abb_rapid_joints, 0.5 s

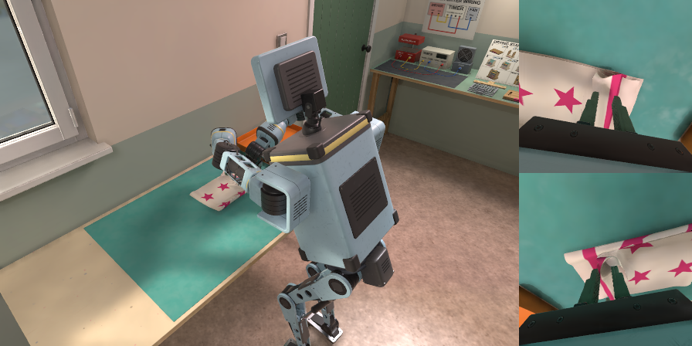R joints 120 15 -112 107 -114 71 -80, 484 -27 50, 34 -1 -94, 1 100 -1, 22. L joints 114 -9 -113 41 106 -74 -133, 607 -29 45, 0 0 -100, -1 -100 0, 25. Torso joints 415. Base. Camera -518 945 1091, 56 -59 -58, -74 -67 -2
T_ROB_R: MoveAbsJ [119.7,14.8,-112.3,106.5,-113.6,71.0,-80.4], vmax, fine, tool0;
T_ROB_R: g_MoveTo 21.6;
T_ROB_L: MoveAbsJ [114.1,-8.8,-112.5,40.8,106.4,-74.3,-133.2], vmax, fine, tool0;
T_ROB_L: g_MoveTo 25.1;
Set_torso [415.4];
Set_base [0.0,0.0,0.0];

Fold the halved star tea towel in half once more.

T_ROB_R: MoveAbsJ [121.3,12.0,-111.8,104.6,-110.2,74.7,-81.9], vmax, fine, tool0;
T_ROB_R: g_MoveTo 59.9;
T_ROB_L: MoveAbsJ [116.4,-4.6,-112.5,47.0,109.1,-70.8,-132.5], vmax, fine, tool0;
T_ROB_L: g_MoveTo 59.7;
Set_base [0.0,0.2,0.0];
